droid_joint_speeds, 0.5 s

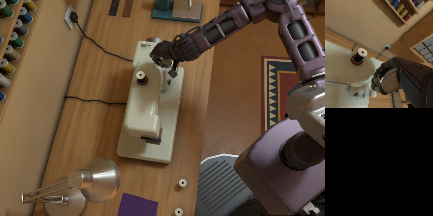R joints 101 23 -114 104 56 -55 78, 527 15 323, 0 0 -100, 94 34 0, 14, tips 13 24 104, 20 50 105, 5 51 105, -8 36 47, -18 35 43. Torso joints 780. Camera 98 265 1253, 30 -16 -94, -59 -81 -5

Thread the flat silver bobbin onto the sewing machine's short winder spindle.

[-0.09, -0.15, -0.05, -0.63, 0.29, 0.30, -0.48, 1.00, 0.000, 0.000, 0.000, 0.000, 0.000, 0.000, 0.000, 0.000, 0.000, 0.000, 0.000, 0.000, 0.000, 0.000, 0.000, 0.000]
